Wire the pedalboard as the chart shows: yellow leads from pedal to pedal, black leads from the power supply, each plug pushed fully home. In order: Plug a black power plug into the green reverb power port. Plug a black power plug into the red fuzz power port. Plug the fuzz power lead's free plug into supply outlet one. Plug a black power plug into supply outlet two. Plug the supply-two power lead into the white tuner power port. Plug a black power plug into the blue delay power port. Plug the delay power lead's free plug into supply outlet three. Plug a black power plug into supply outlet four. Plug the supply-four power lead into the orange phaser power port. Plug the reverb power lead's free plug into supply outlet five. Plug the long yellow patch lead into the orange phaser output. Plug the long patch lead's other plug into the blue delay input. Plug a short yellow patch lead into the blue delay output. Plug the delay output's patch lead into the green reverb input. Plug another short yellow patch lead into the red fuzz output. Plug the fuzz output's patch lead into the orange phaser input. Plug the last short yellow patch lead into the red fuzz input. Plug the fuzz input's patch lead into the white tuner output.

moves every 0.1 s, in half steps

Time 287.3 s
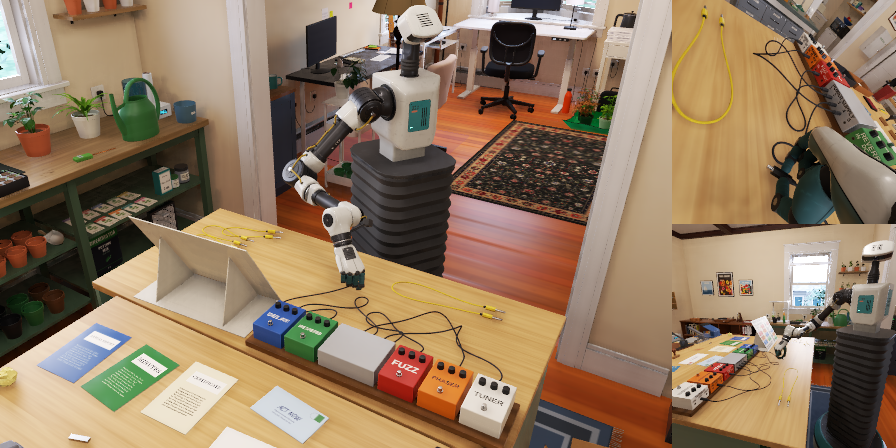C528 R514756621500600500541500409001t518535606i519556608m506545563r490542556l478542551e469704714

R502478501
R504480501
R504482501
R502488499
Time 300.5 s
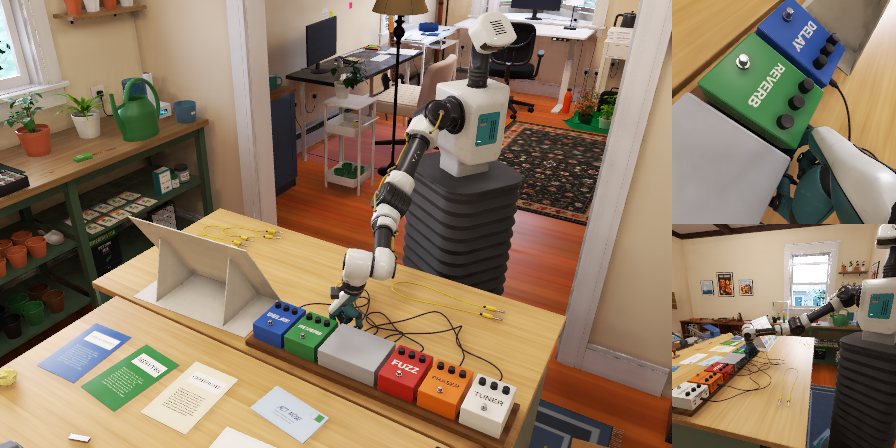C528 R511754562539589476425546549000t517535606i521555608m506545562r490543556l478542551e542691637

R504498501t503504498i497494496
R503500503t503504498i499495497m500500501
R505500506t502503499r500499501l500500501
Ri501496498m500499503r500499502l501499502
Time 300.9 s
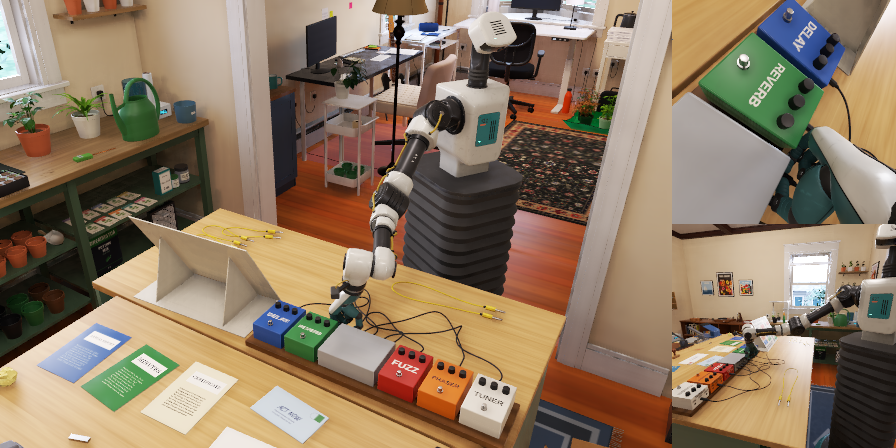C528 R512754562539589476425546548001t518534606i519556608m506545563r490543556l478542551e541692638

R504500507t501503499m500499503r500499503
R506500508i501497498m500499503l501499502
Rt500502499m500500503r500499502l500499502
R506500508r500499502l500499502
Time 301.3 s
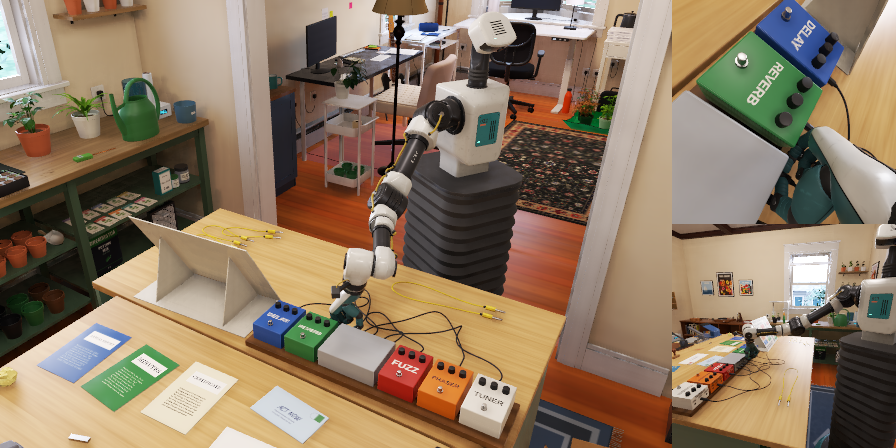C528 R512754562539589476425546548001t519534606i519556608m506544567r490542559l478540554e540693640

Rm500500502
R504500507i500497499r500500502l501500501
Rm500500502
Rl500500501
hold
Rl500500501
Rt500501500i500498499
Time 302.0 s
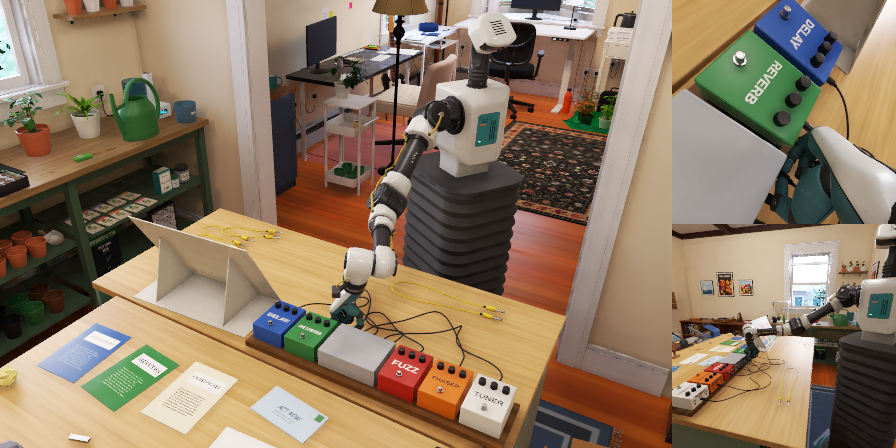C528 R512753563539589476425546548001t519534606i519556609m506544570r490541562l478540556e539693640

Rt500501500i500499500l500500499
Rt500498500i500502500l500500499
Rt500495500i500505500
Rt499492500i499510499m500500501r500500501l501500501
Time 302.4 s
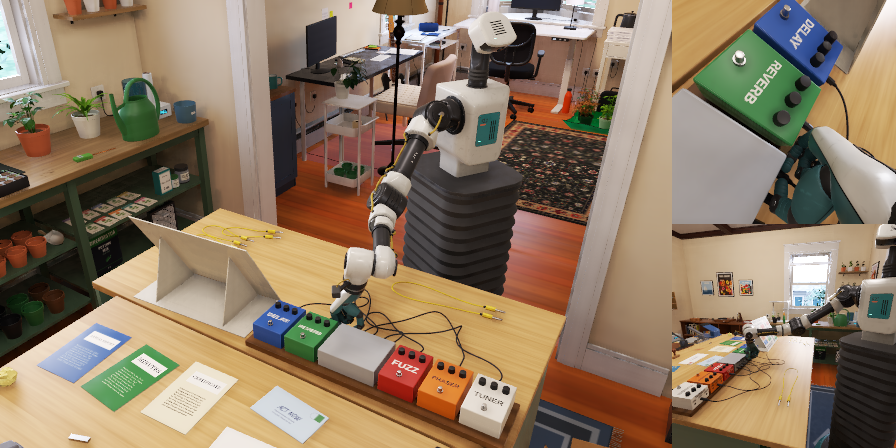C528 R512754563539589476425546549004t519532606i519558609m506544570r490541562l478540555e539693640

Rt499495500m500500502r500500502l500500502
Rt499499500i499504499m500499503
Rm500500503r500500502l500500502
R501496504r500500502l500500502
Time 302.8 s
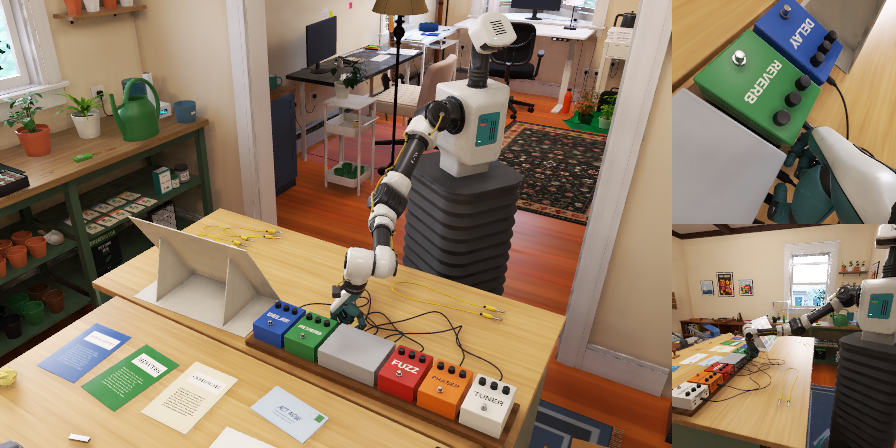C528 R512754563539589476425546548012t518528606i518566608m506543573r490541564l478540557e539693640

R502490509t500501500m500500502
R504478516499498502500r500499502l500499502
R508466521498494501500
R525458522495486503500
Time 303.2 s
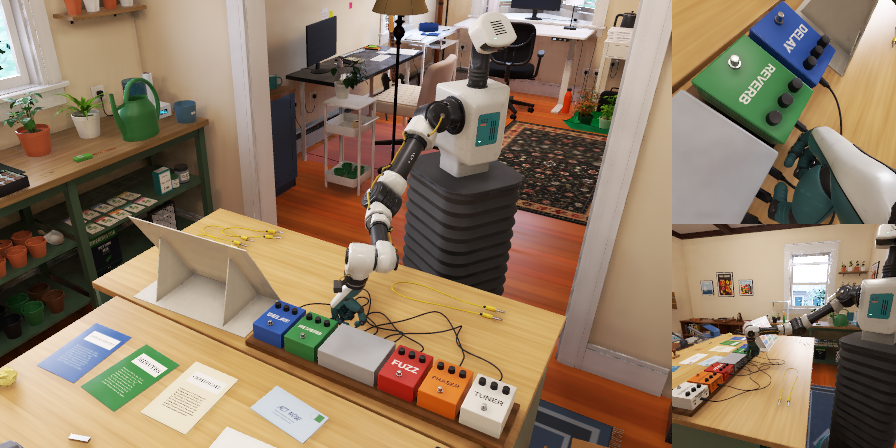C528 R513751564538589476425545548011t518529606i518565608m506543574r490541566l478539559e534694645

R549458519493478504500
R573462514492472506500
R585466509489468507500
R589468504488466507500
